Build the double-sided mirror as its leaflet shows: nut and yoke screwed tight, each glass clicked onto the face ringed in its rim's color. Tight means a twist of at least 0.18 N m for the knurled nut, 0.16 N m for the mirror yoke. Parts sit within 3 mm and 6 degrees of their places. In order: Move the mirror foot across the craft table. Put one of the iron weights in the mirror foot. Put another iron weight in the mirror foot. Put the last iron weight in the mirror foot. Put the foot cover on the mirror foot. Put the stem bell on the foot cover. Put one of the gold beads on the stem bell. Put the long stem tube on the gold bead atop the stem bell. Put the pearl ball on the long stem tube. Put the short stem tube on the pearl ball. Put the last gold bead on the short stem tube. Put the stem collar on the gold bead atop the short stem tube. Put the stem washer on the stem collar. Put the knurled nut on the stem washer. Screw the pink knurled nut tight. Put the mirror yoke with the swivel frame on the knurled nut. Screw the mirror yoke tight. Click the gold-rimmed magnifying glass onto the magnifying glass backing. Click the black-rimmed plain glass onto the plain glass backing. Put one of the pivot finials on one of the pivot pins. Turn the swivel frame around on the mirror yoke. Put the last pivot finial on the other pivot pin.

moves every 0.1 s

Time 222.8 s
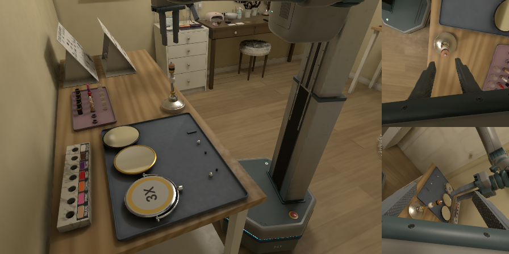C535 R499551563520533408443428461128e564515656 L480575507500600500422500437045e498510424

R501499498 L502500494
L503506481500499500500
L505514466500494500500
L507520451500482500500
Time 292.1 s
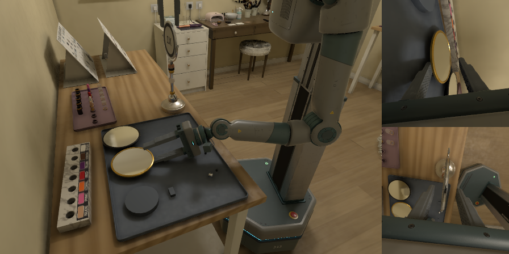C535 R480557507500600500593500538050e500469587 L464640407406529483471404495061e612618417

R501486503500500500510 L500499500500500500460
R499483509500499500500 L501499500500500500460
R497486516 L502497500500500500480
R495490522500498499500 L505486500
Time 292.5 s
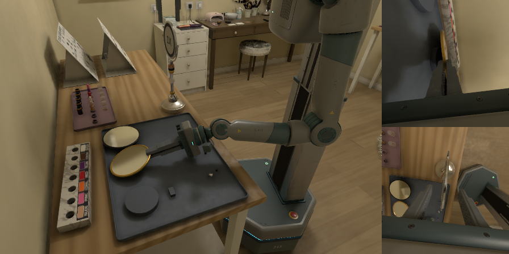C535 R479553509500600500592500538060e502467589 L463640407406529483471404495006e612618417

R494492525 L508471501
R495493524500498500500 L511454503497503500500
R495493522 L514443504494507499500
R498495515 L516439507487513500500
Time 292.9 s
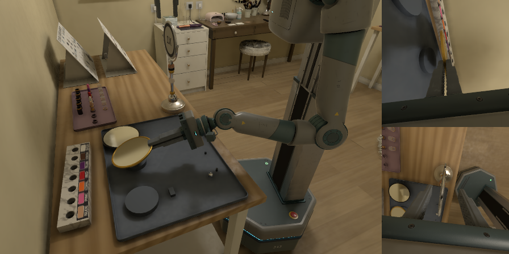C535 R477550517500600499592500540060e504468596 L466628408406530484470405498005e614616409

R499497507 L519441510482518500500
L521448514478522501500
L524455517477524502500
L527462521477524504500e505458428
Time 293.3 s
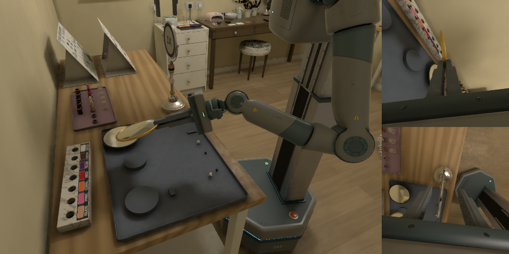C535 R476550519500600500592500540060e505468598 L473610412404528499473408527005e616606382

L530466523477524505500e506456436
L530469525478524507500e506456443
L530470525478525508500e503454446
L529472526478525510500e501453451
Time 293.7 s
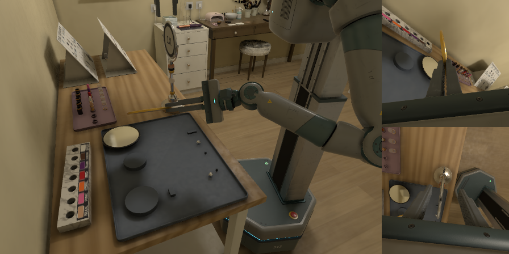C535 R476550519500600500592500540060e505468598 L483599420405525519490418556005e618591361

L529473525479524511500
L530473525480524513500
L530473525481524514500
L531473526482524516500
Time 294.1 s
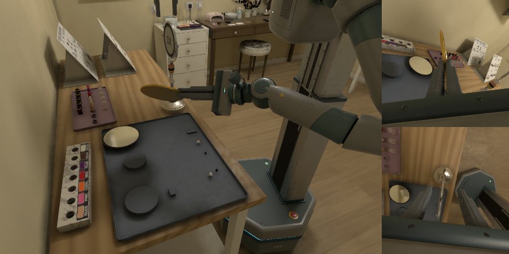C535 R476550519500600500592500540060e505468598 L492590428410519540518434573005e619575347

L531473526483524517500
L531474529484524518500
L530475531485524519500
L530477536487524520500
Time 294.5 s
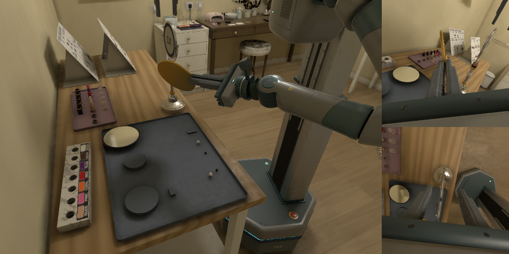C535 R476550519500600500592500540060e505468598 L503581438421512561551456574005e618564340

L530478540488524520500
L530479546490524521500
L527480550491523521500
L518484553494519518500
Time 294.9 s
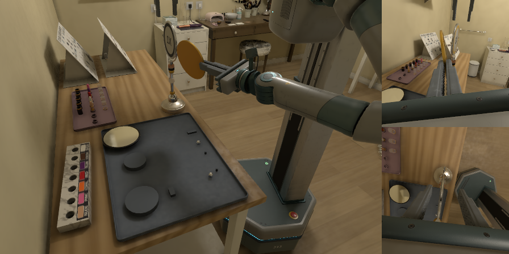C535 R476550519500600500592500540060e505468598 L512574452439504579577481561005e611561338

L507487553496515514500
L497490551498510510500
L488493548
L482495547
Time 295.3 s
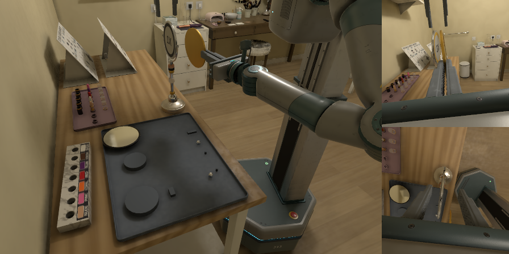C535 R476550519500600500592500540060e505468598 L512571469450500587587495550005e593565340

L476497548
L472498551e427511529
L470499548499501500500e434511532
L470499542e443508531
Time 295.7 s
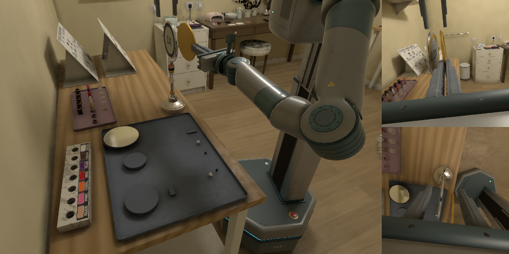C535 R476550519500600500592500540060e505468598 L503571486451499587587495549005e570570349

L472499532e456504526
L475498523e466502521
L483498515e478501514
Le488501508
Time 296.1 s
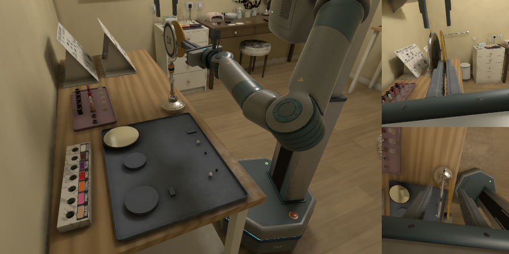C535 R476550519500600500592500540060e505468598 L494570495452500587587495548005e557571357

hold
hold
hold
R501507500500500500503 L498500499501500500500
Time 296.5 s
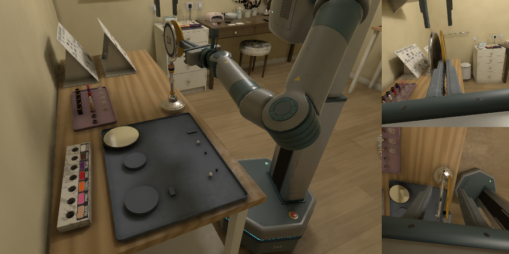C535 R476550519500600500592500540062e505468598 L493570495451500587587495549005e556570357

R501514500500500500495 L494501498501499499500
R501521500
R500522499500499500497 L497500499
R500523499 L500499499501500500500
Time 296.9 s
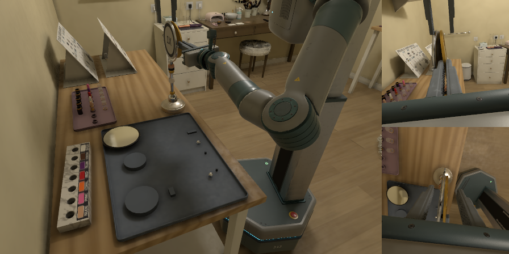C535 R476557519500600500591500541052e504471598 L491571495451500587587494549005e556571357

R500522499
R500520499e494509496
R500518500
R500512500
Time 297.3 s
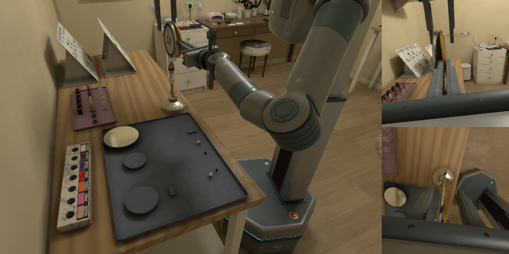C535 R476564518501600500591500541052e502474597 L491571495451500587587494549005e556571357

R501506500500500501503
hold
R502500500500500500495
hold
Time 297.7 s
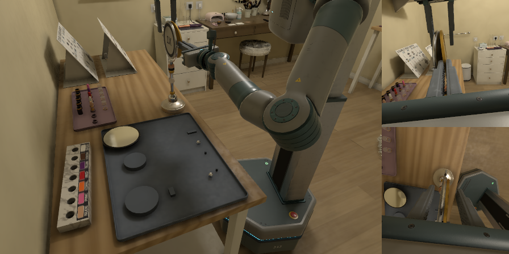C535 R476565518500600500591500541051e501475597 L491571495451500587587494549005e556571357

hold
hold
hold
R501498501 L500499501500501501500
R501497501500501501500 L500499502499501502500
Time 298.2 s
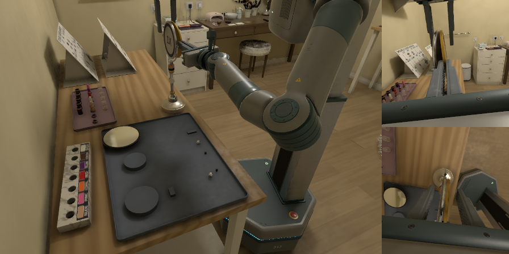C535 R476565518500600500591500541050e501475596 L491571495451500587587494549005e556571357

hold
L500499501
hold
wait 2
R501500500500500500486
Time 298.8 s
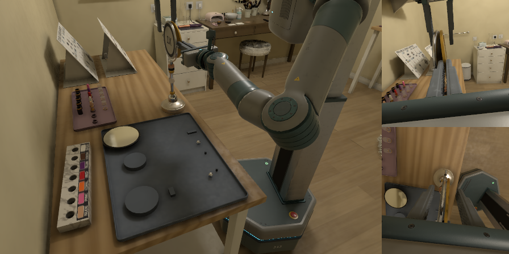C535 R476565518500600500592500540050e501475597 L491571495452500588587495548005e556571357

R501501500500500500460
R501501500500500500460
R501500500501500500480
R501500500500500500500
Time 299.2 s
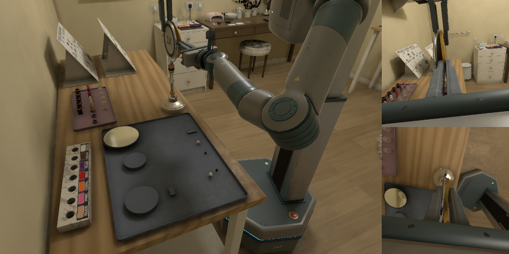C535 R475565518500600500591500541016e501475596 L490571495451500587587496549005e556571357

hold
hold
L503499502500501500514
L503499501500501500505
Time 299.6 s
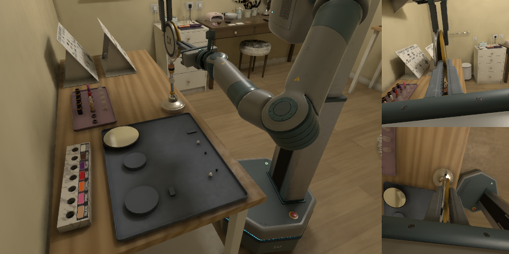C535 R475565518500600500591500541015e501475596 L491571495452500588588496548020e555571357

L501499499
L504499498
L507499495
L509498492
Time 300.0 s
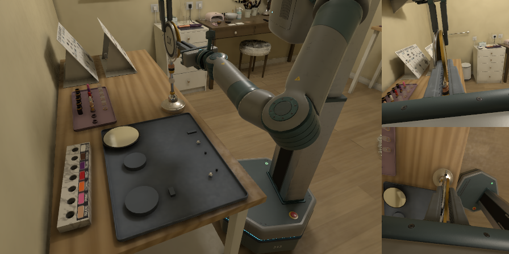C535 R476565518500600500591499541015e501475596 L490571494452500588588496548011e556570357

L511499489
L511499488
L511499489
L509499492
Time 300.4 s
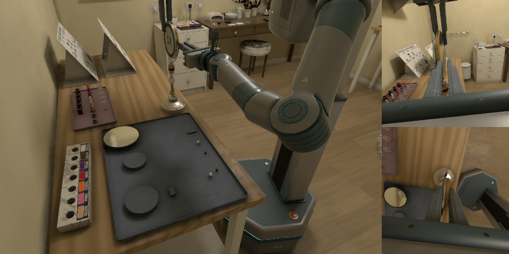C535 R475565518500600500591500541014e501475597 L493571491452500588588496548010e560570354

hold
hold
hold
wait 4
L502500502
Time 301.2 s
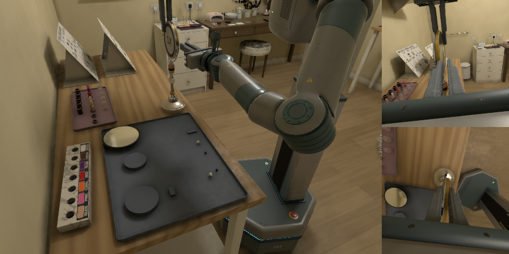C535 R475565518500600500592500540013e501475597 L494571490452500588588496548010e561569353

hold
hold
L501499501
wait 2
R501500502500500500537 L502499499
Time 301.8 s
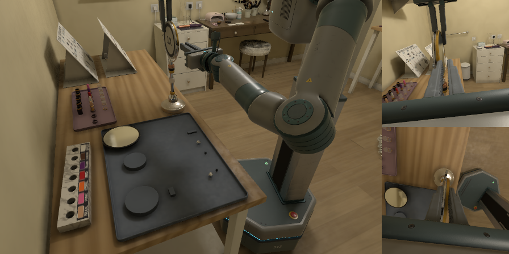C535 R475565518500600499592500540013e501475597 L494571490452500588588496548010e561570353

L510499492
R502499500 L519500482
R505494492 L528500473
R508488483 L532499467
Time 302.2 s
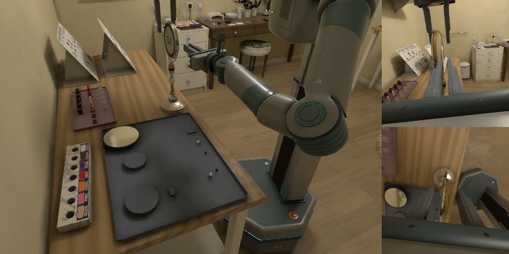C535 R476565518500600499592500540050e501475597 L499571485452500588588496548010e568569349

R509484476 L529499469
R509484473 L524499475
R508486476 L515499486
R507488480
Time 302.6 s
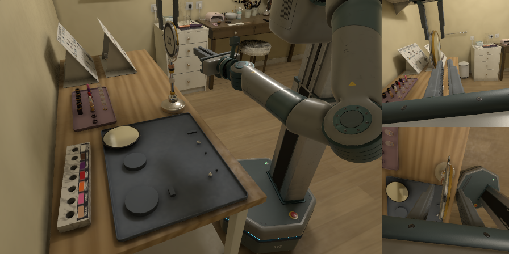C535 R479560509500600500591500540050e500472590 L507571476452500588588496548010e582566343

R505492488500500500500
hold
hold
hold
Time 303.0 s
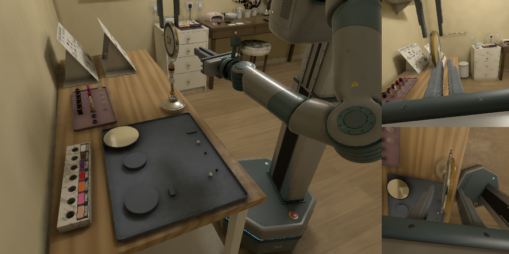C535 R480558506500600500591500540050e499470587 L508571475452500588588496548010e582566343

hold
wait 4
L493509494
L484520487499499501508
L472533478493496507500
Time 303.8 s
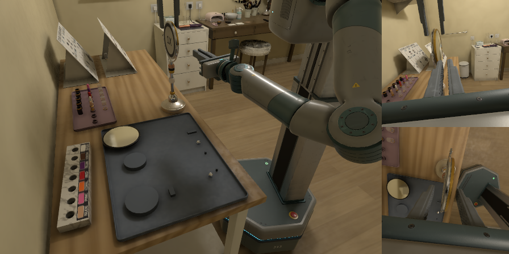C535 R480558506500600500591500540050e499470587 L505574474452500588588496548012e584568343

R501499501 L465541473486492513518
L461545470477489520500
L460546468471486523512
L462544469467485524500
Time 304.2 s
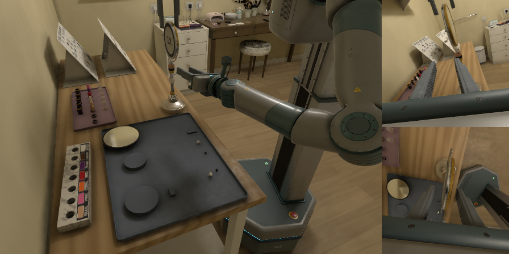C535 R480558506500600500591500540050e499470587 L493589464442508581580524555042e585570344

L463542470465485524511
L465540470464485522500
L466539470463484521507e469490503
L467539470462484519500e469497509
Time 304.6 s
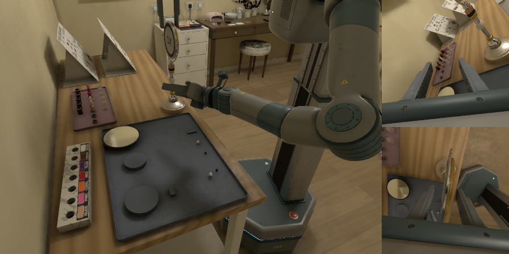C535 R480558506500600500591500540050e499470587 L480603453425520563558566549060e577565344

L467540471461484517500
L465541470460484515500
L463543470460484513500
L461545473463486510500
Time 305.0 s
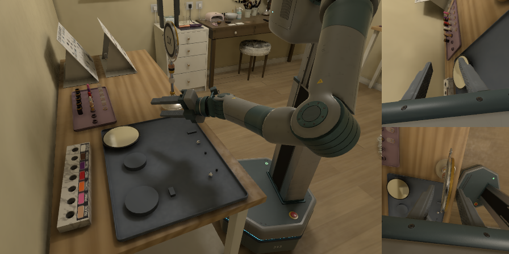C535 R480558506500600500591500540050e499470587 L468617443411527536536591520060e567568349

L461547478468487507500e464519534
L465544486478491504500e465515532
L470539494e472512528
L477532499e481512522
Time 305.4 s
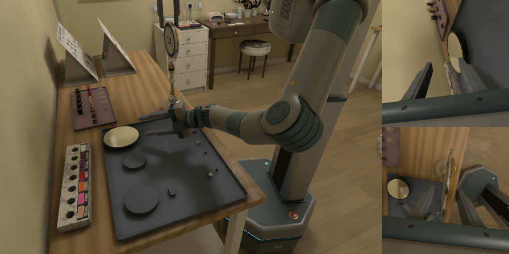C535 R479558506500600500591500540050e499470587 L455632437406528517528596495060e556574359

L482525502
L490515502
L496507502
hold
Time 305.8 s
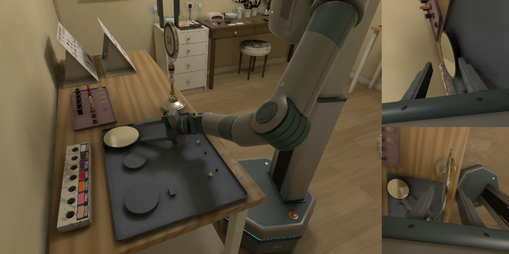C535 R480558506500600500591500540050e499470587 L450639437406529517528596495060e553577364

hold
hold
hold
L499500501
L497502501
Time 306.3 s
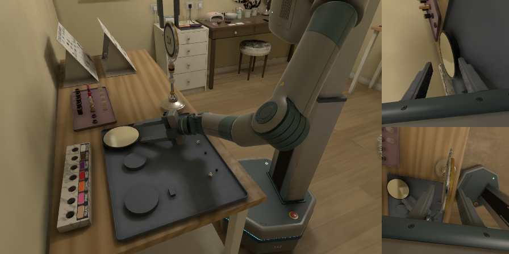C535 R480558506500600500591500540050e499470587 L450640437406529517529596495060e553577364

L495502501
L494501501499500500500
L494500501
L494500502
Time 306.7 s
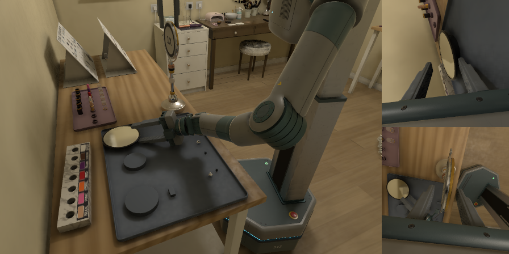C535 R480558506500600500591500540050e499470587 L448640437406529516529596495060e552577365

L494500502
L494499502
L495499502
hold
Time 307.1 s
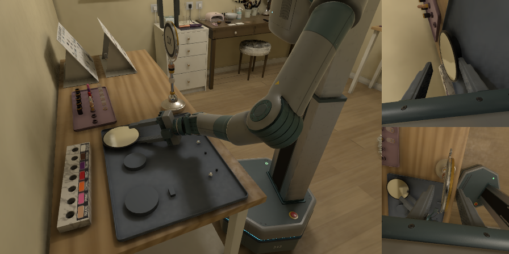C535 R480558506500600500591500540050e499470587 L445641438406529516529596494060e551577366

hold
hold
R501490501500500500507 L501499500500500500460
R501482502500500500510 L501499500500500500460
R497477507 L501498500500500500460
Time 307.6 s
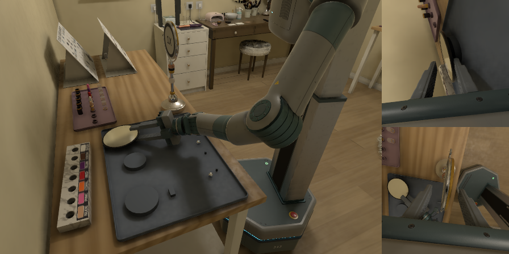C535 R479556506500600500592500540060e500469587 L445641438406529516529596495024e550577367

R493480513 L502496500500500500476
R489485519 L505484500
R488490523e507499516 L509470499501500500500
R488493523 L512451499505503499500
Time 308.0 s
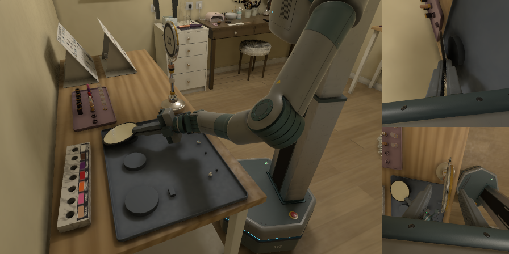C535 R476550512500600500592500540060e502468592 L447637437406529516529596495006e551575364

R489493521 L514440501511506498500
R493495514 L515437505519510496500
L514440511525513494500
L513446516529515493500
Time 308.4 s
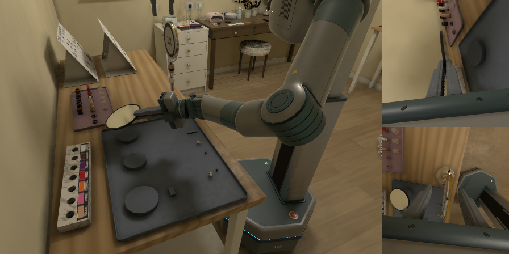C535 R473549517500600500591500540060e504468596 L451617439409529530534594509005e555563353

L511451520530517491500
L510457525529517489500
L508460528529517488500
L508462531528516486500
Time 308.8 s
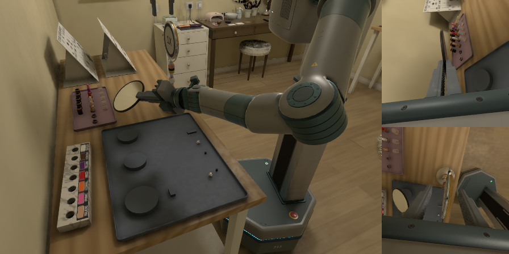C535 R473549517500600500592500540060e504468595 L454602447421525556549581532005e559558347

L508463531527516485500
L508462532526516484500
L509462532526516483500
L509461532525516482500
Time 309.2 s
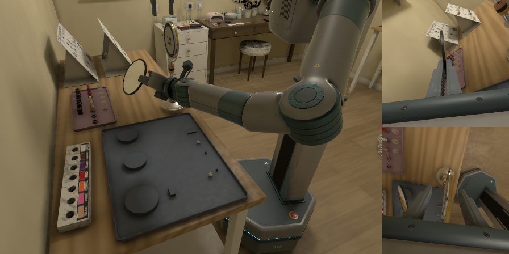C535 R473549517500600500591500540060e504468595 L457590457438517577569558543005e559559348

L509460532524516480500
L511459534523516479500
L514460537521516478500
L524466543518514480500
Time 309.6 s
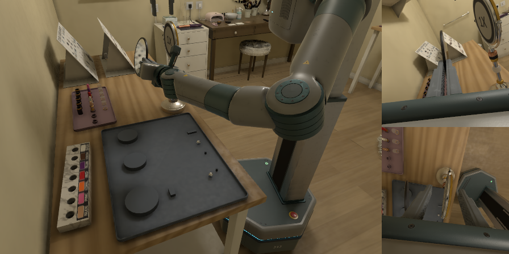C535 R473549517500600500591500540060e504468595 L460577468457507590588526540005e552558352

L532474547515512483500
L537485545
L538493539505504495500
L534497529
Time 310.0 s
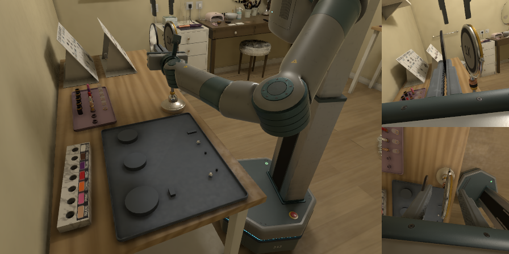C535 R473549517500600500591500540060e504468595 L471570483467501594594507533005e548560355

L530499520
R501499500 L520499511
hold
L504499502
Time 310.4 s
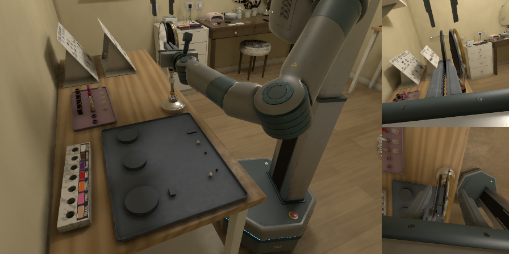C535 R473549517500600500591500540060e504468595 L478570489468500595594507532005e549562356

hold
hold
hold
R502507501500500500497 L504499503
R503515501500500500505 L506500505
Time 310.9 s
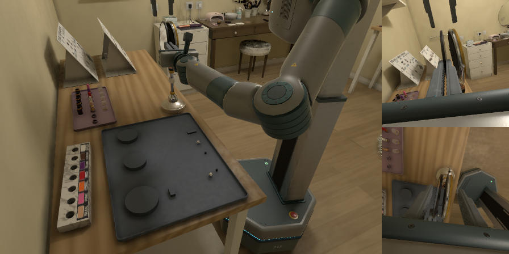C535 R473550517500600500591500540055e504468595 L479570489468500595595507532005e549562356

R504522501 L508501506
R504524501500500500497 L508500506
R503524501 L507500504
R504524502 L505499503
